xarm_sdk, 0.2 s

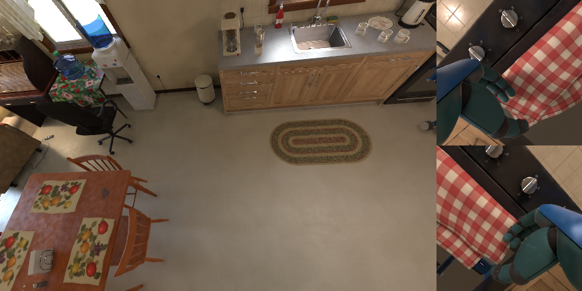R 477 130 754, 47 -1 -88, 88 0 47, 42, tips 15 18 124, 21 75 126, 4 75 125. L 476 359 754, 47 0 -88, -88 0 -47, 42, tips 15 -18 125, 21 -75 126, 4 -75 125. Base. Camera -934 2519 2206, 46 10 -88, -2 -99 -12
right.set_servo_cartesian([476.6, 129.8, 754.0, 152.0, 0.4, 89.6])
right.set_gripper_position(375)
right.move_thumb(15.3, 18.1, 124.3)
right.move_index(21.2, 75.4, 125.7)
right.move_middle(4.3, 75.4, 125.3)
left.set_servo_cartesian([476.3, 359.1, 754.1, -152.1, -0.2, -90.2])
left.set_gripper_position(373)
left.move_thumb(15.3, -18.2, 124.6)
left.move_index(21.3, -75.3, 125.6)
left.move_middle(4.3, -75.4, 125.2)
base.move(0.0, 0.0, 0.0)

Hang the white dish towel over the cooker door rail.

right.set_servo_cartesian([471.2, 129.6, 756.7, 152.2, 0.3, 89.6])
right.set_gripper_position(374)
right.move_thumb(15.4, 18.2, 124.3)
right.move_index(21.3, 75.6, 125.8)
right.move_middle(4.4, 75.5, 125.6)
left.set_servo_cartesian([471.1, 359.3, 756.7, -152.4, -0.1, -90.2])
left.set_gripper_position(374)
left.move_thumb(15.2, -18.0, 124.4)
left.move_index(21.3, -74.8, 125.6)
left.move_middle(4.4, -75.6, 125.1)
base.move(0.0, 0.1, 0.0)
